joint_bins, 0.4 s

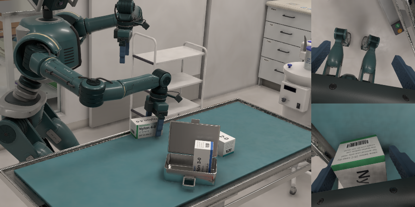R joints 77 38 -80 85 -99 97 16, 502 -214 21, -10 -6 -99, 51 -86 0, 88. L joints 103 12 -72 100 -73 108 -87, 353 -8 245, 0 0 -100, 0 -100 0, 110. Torso joints 305. Camera 624 -1929 822, -6 92 -37, 99 9 5

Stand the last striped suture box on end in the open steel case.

128 128 128 128 128 128 128 138 128 128 128 128 128 128 128 255 128
